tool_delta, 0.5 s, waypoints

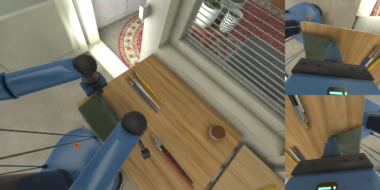R 16 632 108, 1 100 1, -76 1 -65, 2. L -151 632 299, 1 100 0, 76 -1 65, 2. Base. Camera 679, 9 90 43, 100 -9 0

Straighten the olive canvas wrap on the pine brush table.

R498428521499501500502 L501572519501500500501
